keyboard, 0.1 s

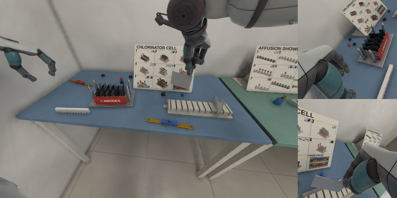R 184 186 412, 7 100 5, 80 -9 60, 0, tips 21 51 152, 25 65 154, 9 55 78. L -506 217 432, 0 100 0, -60 0 -80, 50, tips 22 -23 153, 30 -93 154, 6 -93 154. Camera 423, 0 65 76, 100 0 0

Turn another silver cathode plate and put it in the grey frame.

R> a11 w4 q4
